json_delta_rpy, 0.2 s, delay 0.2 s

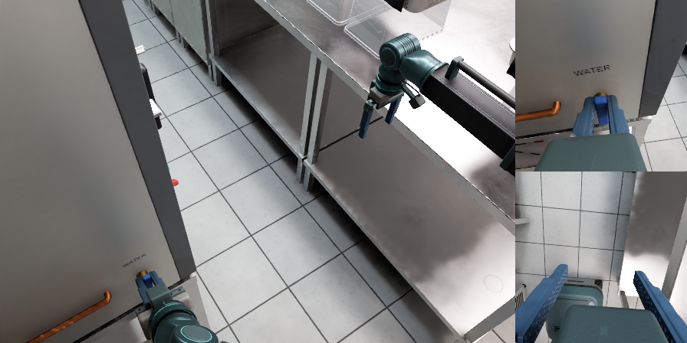R 793 -170 1000, 0 0 -100, 0 -100 0, 80. L 681 502 1099, 81 1 -58, -5 -100 -9, 14. Camera 317 502 1857, 49 -32 -81, -54 -84 0

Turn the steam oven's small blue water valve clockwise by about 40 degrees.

{"right": {"position": {"x": -0.1, "y": 0.3, "z": 0.0}}, "left": {"position": {"x": 0.2, "y": -3.3, "z": -1.3}, "rotation": {"roll": 6.4, "pitch": 1.4, "yaw": 2.5}, "grip": 0.00}}
